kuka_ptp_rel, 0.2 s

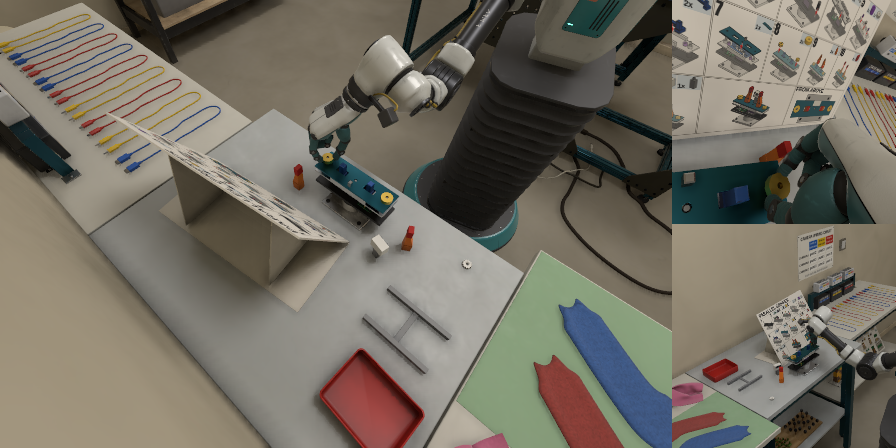R joints 53 14 78 -16 -98 39, 617 -416 110, 0 0 -100, 60 -80 0, 8, tips 16 31 123, 16 65 125, 6 43 71, -9 40 64, -21 39 57. Torso joints 249. Base. Camera 1039 -203 630, -45 -20 -87, -44 90 2

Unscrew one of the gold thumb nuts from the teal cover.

PTP_REL {A1 -2.63, A2 6.60, A3 5.12, A4 19.77, A5 3.12, A6 -17.97}
GRIP(0.0)
SET_middle({middle_x 0.1, middle_y 0.0, middle_z -2.7})
SET_ring({ring_x 0.1, ring_y 0.1, ring_z -2.7})
SET_little({little_x 0.5, little_y 0.6, little_z -1.3})
